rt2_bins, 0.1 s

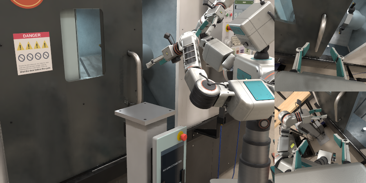R 315 -169 772, 56 40 -73, 39 -90 -19, 107. L 575 -72 629, 58 -65 -49, -73 -68 4, 87. Camera 630 1482 885, 3 -97 -25, -100 -3 -2

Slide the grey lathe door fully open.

0 130 129 126 128 129 122 66 136 119 123 127 127 130 106
